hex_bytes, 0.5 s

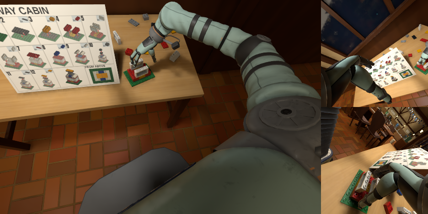R -20 477 429, 0 100 -2, -94 0 -34, 80, tips 12 -7 104, 18 86 105, 3 85 105. L -187 95 249, 0 100 0, 49 0 -87, 81, tips 13 10 103, 18 -89 104, 3 -90 105. Base. Head -30 55. Camera 1274, 9 90 42, 99 -10 0

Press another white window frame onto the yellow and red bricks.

6A36827D28067DEC2C00F800800800800800800800800800800800800800800800000800800800800800800800800800800800800800800
